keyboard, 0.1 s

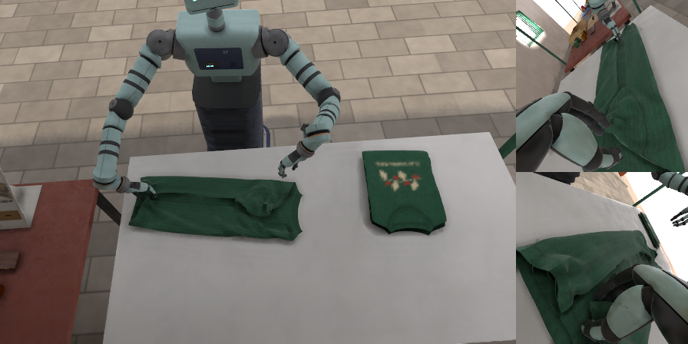R -499 1264 613, 4 99 -16, 98 -1 19, 30, tips 13 18 105, 18 61 105, 3 61 105. L 74 1111 640, 0 100 0, 88 0 47, 28, tips 13 -19 104, 18 -60 105, 3 -60 105. Base. Camera 1284, -3 87 50, 100 4 0

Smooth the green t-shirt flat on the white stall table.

R> x9 thumb 0 1 0 index 0 -1 0 middle 0 -1 0
